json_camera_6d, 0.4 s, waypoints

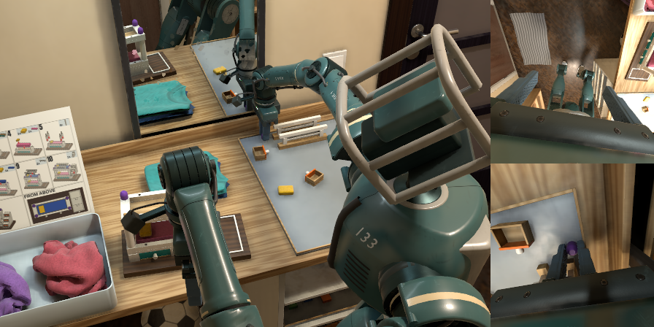R 60 -92 1914, 1 75 66, -31 -63 72, 18. L -81 168 987, 1 76 65, -6 -65 76, 110. Base. Camera 1205, -1 -76 -65
{"right": {"position": [0.060, -0.092, 1.914], "rotation": [-0.950, 0.214, -0.226, -0.311, -0.625, 0.716], "gripper": 0.018}, "left": {"position": [-0.081, 0.168, 0.987], "rotation": [-0.998, 0.047, -0.033, -0.056, -0.651, 0.757], "gripper": 0.110}, "base": [0.000, 0.000, 0.000]}

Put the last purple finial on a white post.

{"right": {"position": [0.060, -0.099, 1.907], "rotation": [-0.950, 0.215, -0.226, -0.311, -0.620, 0.720], "gripper": 0.009}, "left": {"position": [-0.081, 0.169, 0.987], "rotation": [-0.998, 0.047, -0.033, -0.056, -0.651, 0.757], "gripper": 0.110}, "base": [0.000, 0.000, 0.000]}
